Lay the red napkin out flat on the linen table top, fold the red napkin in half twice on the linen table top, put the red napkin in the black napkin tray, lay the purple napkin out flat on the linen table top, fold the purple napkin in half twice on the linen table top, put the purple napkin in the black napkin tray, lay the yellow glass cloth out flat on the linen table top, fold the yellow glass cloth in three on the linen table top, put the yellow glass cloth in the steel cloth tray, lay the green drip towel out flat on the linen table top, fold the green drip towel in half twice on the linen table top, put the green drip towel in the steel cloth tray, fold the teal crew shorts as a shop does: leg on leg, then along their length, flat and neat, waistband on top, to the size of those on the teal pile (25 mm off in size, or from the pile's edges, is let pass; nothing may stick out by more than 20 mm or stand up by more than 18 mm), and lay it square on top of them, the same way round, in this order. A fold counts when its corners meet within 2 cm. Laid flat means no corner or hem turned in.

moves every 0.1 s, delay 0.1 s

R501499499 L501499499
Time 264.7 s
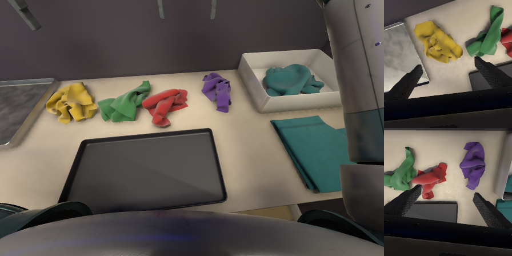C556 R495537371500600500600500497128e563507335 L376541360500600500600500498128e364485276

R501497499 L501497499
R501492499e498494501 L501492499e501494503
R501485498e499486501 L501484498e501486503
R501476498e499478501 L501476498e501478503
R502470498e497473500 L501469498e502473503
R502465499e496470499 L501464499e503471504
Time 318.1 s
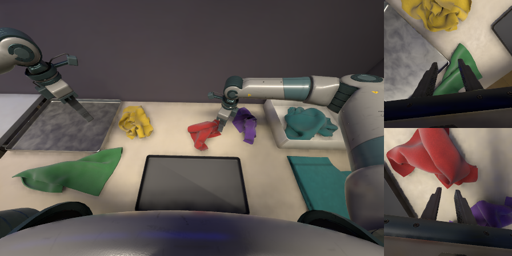C556 R539657358500600500550500587032e615569326 L392611341500600500578500437050e339545276

R501519499 L540506507500523499500
R501517499 L536505507500522499500
R501515499 L531504508501520500500
R501513499 L527504508501516500500e514495525
R501511499 L524504508501513500500
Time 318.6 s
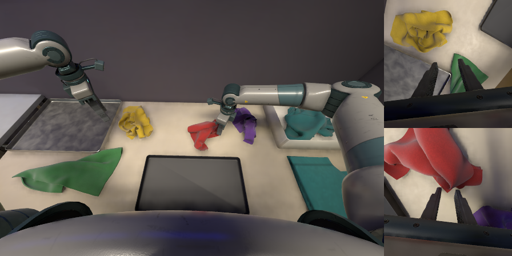C556 R539665358500600500550500587032e614574326 L408614345500600500553500415050e345543289

R500511499 L522503507500510500500
R500510499 L521503508500510500500
R500510499 L520504507500509500500
R501508499 L517503507500509500500
R500506499 L513502505500507500500
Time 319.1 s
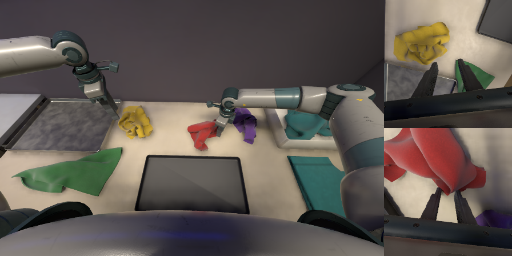C556 R539669358500600500550500587032e613576326 L417616349500600500538500408050e350541297

R500503499 L508501503
hold
L502500500501501499500
hold
hold
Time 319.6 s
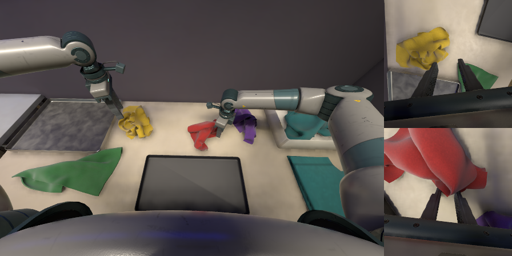C556 R539671358500600500550500587032e613577326 L420617351500600500532500405050e352541301

L500499499500500500500
R501501499500500500490
R501501499500500500490
hold
R500501498500500500503
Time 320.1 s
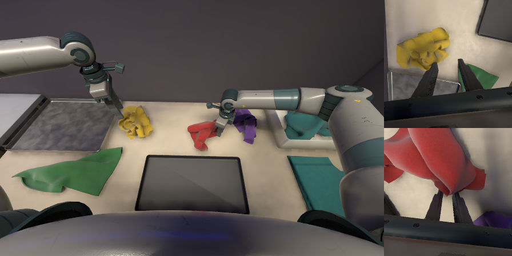C556 R539671359500600501550499587022e613577326 L420617351500600500532500405050e352541300

R500501498500500500496
hold
hold
hold
R501501499499500500492
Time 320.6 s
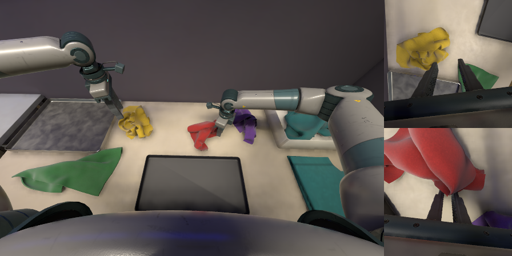C556 R538671358500600501550499587019e613577326 L420617351500600500532500405050e352541300

hold
hold
hold
hold
R501501498500500500497
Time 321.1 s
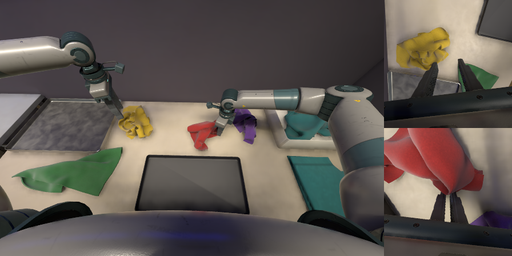C556 R539671359500600500550500587011e613577326 L420617351500600500532500405050e352541300

hold
R501501498500500500503
hold
R501501498500500500495
hold
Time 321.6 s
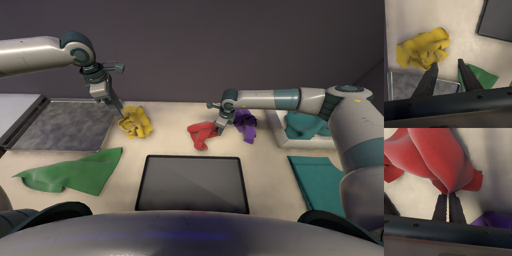C556 R539671359500600501550499587006e613577326 L420617351500600500532500405050e352541300

hold
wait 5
R501495498
R501489498
R501478498
R501469499
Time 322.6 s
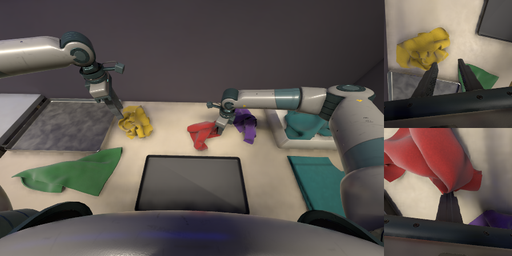C556 R539669358500600501550499587000e613577325 L420617351500600500532500405050e352541300

R501463499e504477504
R500458499
R496450498
R492442497
R489436497
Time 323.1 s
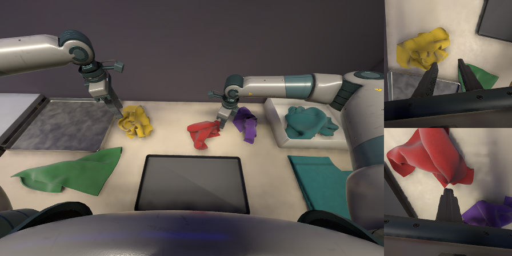C556 R538651358500600501550499587000e615567327 L420616351500600500532500405050e352541300

R488434497 L501499499
R489434497
R491434498
R494434498e495462503
R496433499
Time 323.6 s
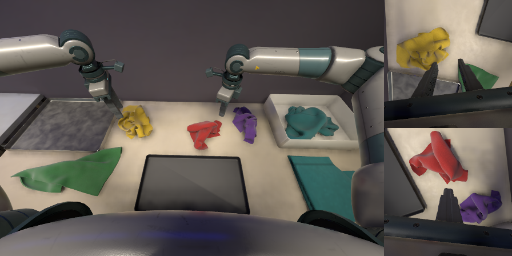C556 R533625357500600501550499587000e614552329 L420616351500600500532500405050e352541300

R499433498
R500434498
R501434498
R500434499e495463497
R500433499
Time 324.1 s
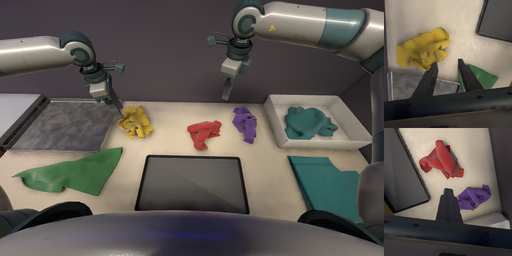C556 R533598357500600501550499587000e613538328 L420617351500600500532500405050e352541300

R500433498
R500433498
R500435498e490465495
R501443498
R501455498
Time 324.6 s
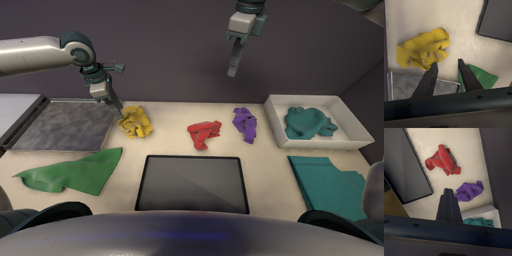C556 R532569357500600501550499587000e610519326 L420617351500600500532500405050e352541300

R501472498
hold
hold
hold
hold
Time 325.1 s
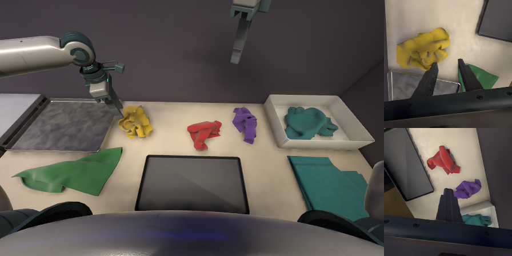C556 R532562357500600501550499587000e608516325 L420617351500600500532500405050e352541300

hold
R499509496500500500514
R497521493500500500510
R494538489e503519505
R492550485500500500507
R490557482
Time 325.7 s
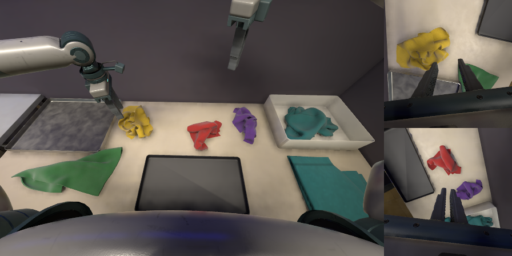C556 R531567356500600501550499587010e609519326 L420617351500600500532500405050e352541300

R489560481500499501513e500531509
R488562481
R488562481499500501507
R489562481
R489562481499500500506e494535509
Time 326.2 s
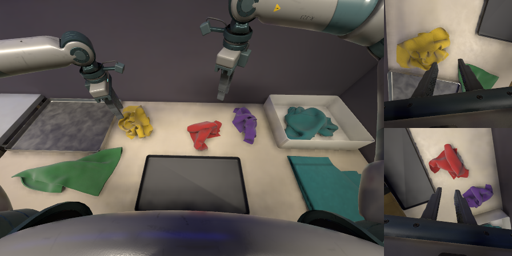C556 R526593349500600501549499587032e609531329 L420617351500600500532500405050e352541300

R490562481
R489562481500499501507
R489562482
R489561481500500501507
R489561482
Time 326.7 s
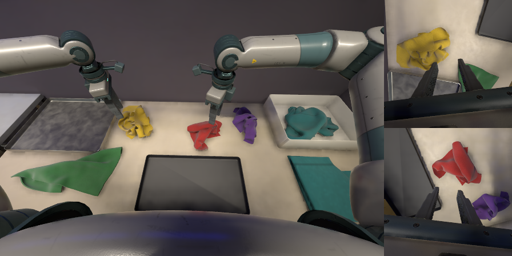C556 R522618342500600500549500587045e606546333 L420616351500600500532500405050e352541300

R490559482500500500504e488538504
R491551485
R493539488
R496524492
hold
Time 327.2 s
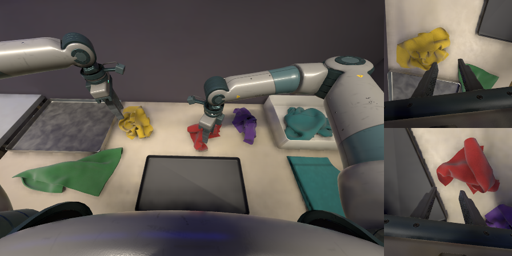C556 R517643335500600499549501587056e601562335 L420618351500600500532500405050e352542300

R500503498
hold
hold
hold
R500509500
R500520500500500500503
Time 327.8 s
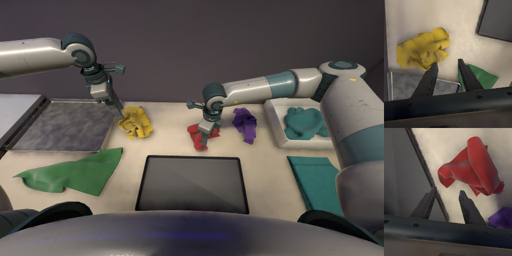C556 R517646335500600499549500587056e601564335 L420618351500600500532500405050e352542300

R500537500
R499547501501500500505
R500548500
R500541500
R501532499
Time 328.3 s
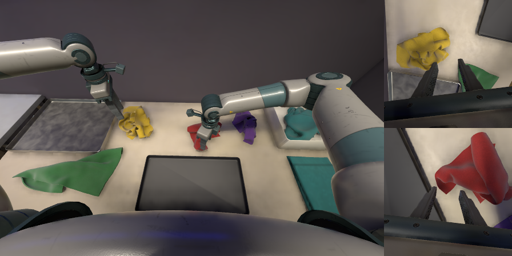C556 R516660335500600499549500587061e599573334 L420618351500600500532500405050e352542300

R500525499
R500518499
R501512499
hold
hold
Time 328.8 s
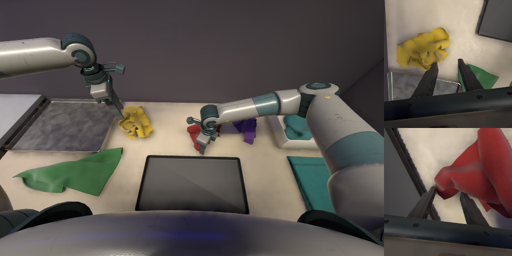C556 R516671335500600500549500587061e598580332 L420618351500600500532500405050e352542300

hold
hold
R500499499500500500490
R500499499500500500490
hold
hold
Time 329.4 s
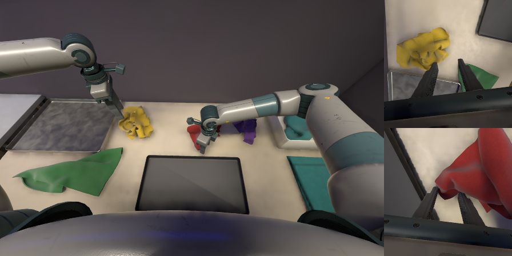C556 R516671335500600500549500587051e598581332 L420618351500600500532500405050e352542300

R501499499500500501493
hold
hold
R501500499500500500500
R501500499500500500492
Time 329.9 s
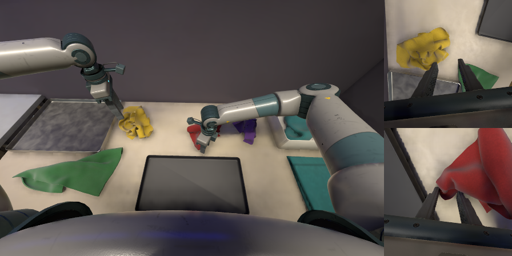C556 R516671335500600500549500587044e598581332 L420618351500600500532500405050e352542300

hold
hold
hold
R501499499500500500492
hold
hold
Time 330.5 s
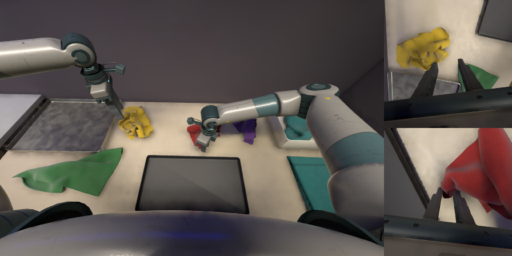C556 R516671335500600500549500587028e598581332 L420618351500600500532500405050e352542300

hold
R500499499500500500493
hold
hold
hold
R501499499500500500492
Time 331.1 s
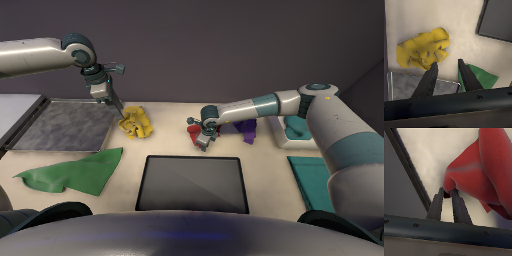C556 R516671335500600500549500587021e598581332 L420618351500600500532500405050e352542300

hold
R501499499500500500492
R501499499500500500492
R501499499500500500493
R501499499500500500493
R501499499500500500493
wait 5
R500494500
R500488500
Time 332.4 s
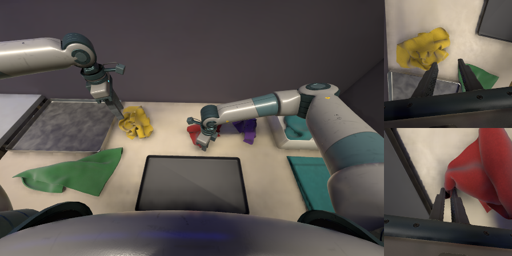C556 R516671335500600499549501587014e598580332 L420618351500600500532500405050e352542300

R501478501
R502471501
R502466502
R502462504
R504455510
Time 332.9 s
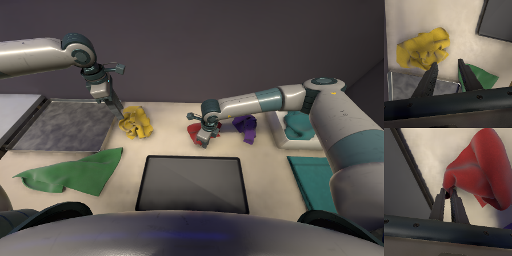C556 R516663336500600500549500587014e599575333 L420618351500600500532500405050e352542300

R507449516500500500500
R510446521
R513446524
R515445526
R516444526
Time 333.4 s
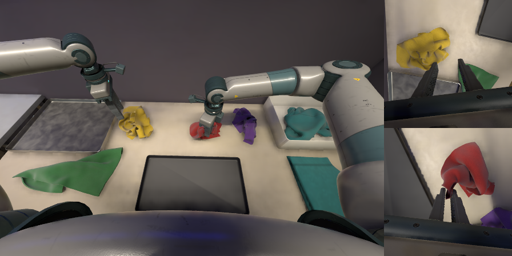C556 R519643343500600500549500587014e603562334 L420618351500600500532500405050e352542300

R515443523
R514442520e509464496
R513441515
R512439511
R512438508
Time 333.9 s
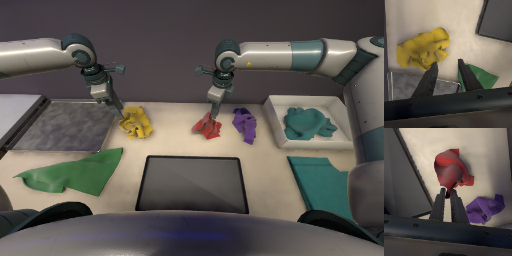C556 R524620352500600500549500587014e607548332 L420618351500600500532500405050e352542300

R511437507
R511437506e503464493
R510438504
R509438504
R509438503
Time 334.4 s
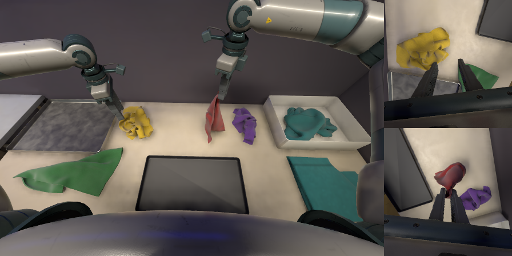C556 R529594356500600500549500587014e610533329 L420618351500600500532500405050e352542300

R508437502
R508439501e496468492
R507447500
R506458499
R504474498
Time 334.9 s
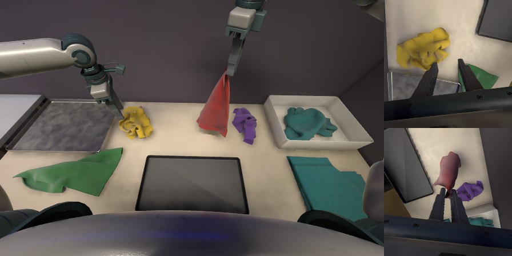C556 R532569357500600500549500587014e609519326 L420618351500600500532500405050e352542300

hold
hold
hold
R501499499
hold
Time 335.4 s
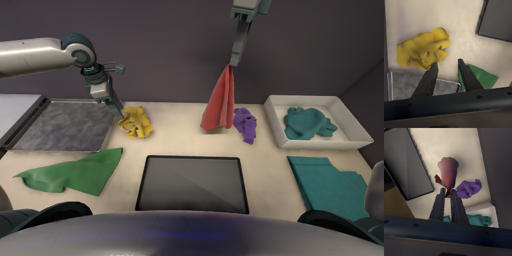C556 R533563357500600500549500587014e609516325 L420618351500600500532500405050e352542300

hold
hold
R501499502500501500500 L511499501501500497500
R501499506500503500500 L523500503502500493500
R502499511500506500500 L541501505504500487500
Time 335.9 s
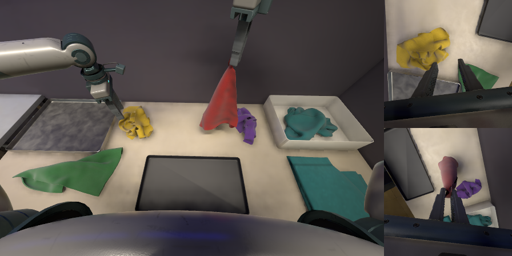C556 R533563358500600500549500587014e609516325 L421618351501600500532500405050e352542300

R502500515501509500500 L554502507506500483500
R502499517501510500500 L563502507507500480500
R502499516501511500500 L566501506508500478500e508513510
R502499515501511500500e494498503 L568500505508500478500
R501499514501511500500 L568500503507500477500
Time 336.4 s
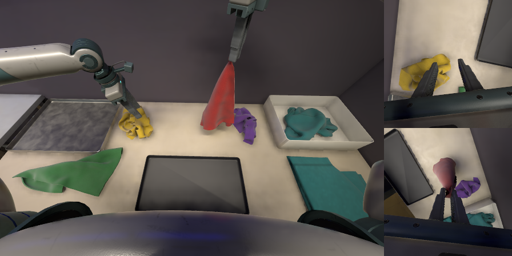C556 R533563364500600500559500581014e606516326 L442619354523597508532500405050e354546304

R501499513501510501500 L568499501507500477500
R501499512501509501500 L568500499507501477503
R502499512501507500500 L568499499508500477500
R502499511500505500500 L567499498508500477494
R501499510500505500500 L567498498508500477500
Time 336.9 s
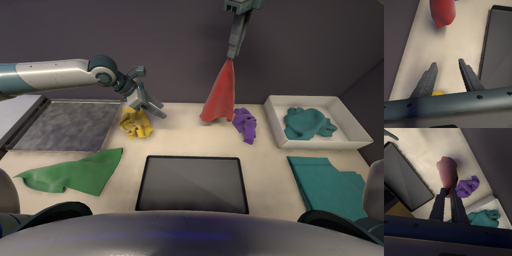C556 R533563370500600500570500572014e605516327 L469620355551584517532500405053e358554308

R501499509500504500500 L566497497508500477500
R500499508501505500500 L566496496508500477500e520540514
R501499506501504500500 L563496496507500478500
R501499505500504500500 L555496496506500481500
R501499503500503500500 L544497496505500485500
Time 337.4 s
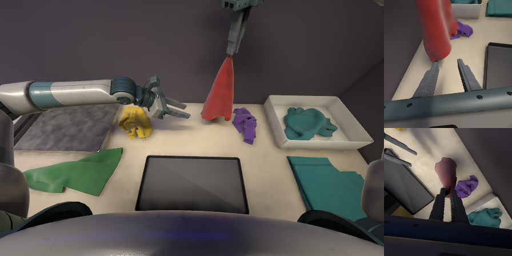C556 R533563374500600501574500567014e603516328 L495619355574562525532500405046e365568314

L527497497504500490500
L513498498
hold
hold
hold
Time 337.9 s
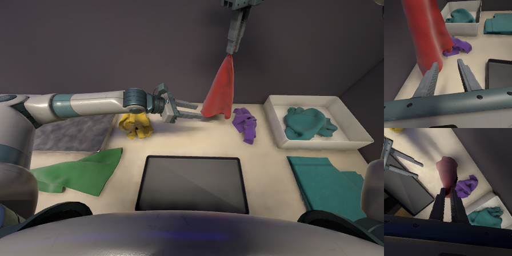C556 R533563375500600501576500565014e602516328 L507618354582550528532500405046e369579315

hold
L501499499
L501500499
hold
hold
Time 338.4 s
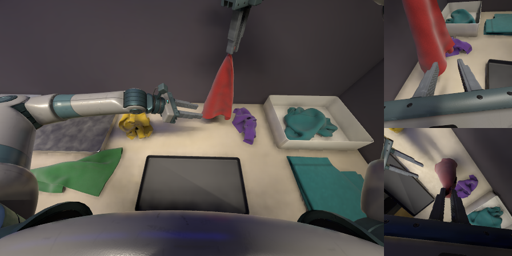C556 R533563375500600501576500565014e602516328 L507618355582550528532500405046e369579315

L500500499
hold
hold
hold
hold
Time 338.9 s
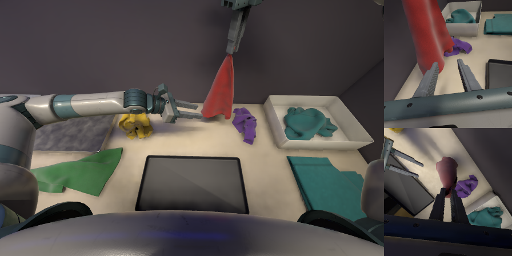C556 R533563375500600501576500565014e602516328 L507619355582550528532500405046e369579315

hold
hold
hold
hold
hold
hold
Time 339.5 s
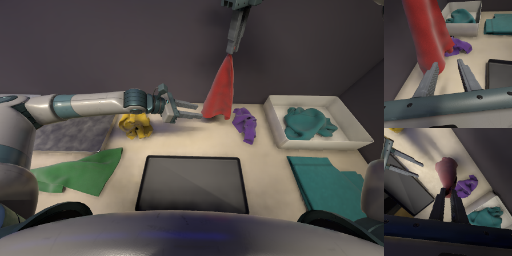C556 R533563375500600501576500565014e602516328 L507619355582550528532500405046e369579315

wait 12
R501499498500504500500
R501499497500508500500
R502499497500515500500
R503499496500519500500
R504499495500522500500e503495497
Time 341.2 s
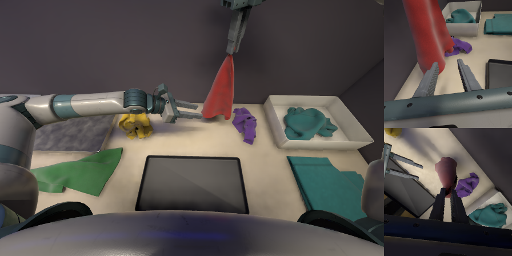C556 R533563375500600500583500556014e602515328 L507619355582550528532500405046e369579315

R504499495500524501500
R504499495500524501500
R504499495500524501500
R504499495500524500500
R504499495500524500500
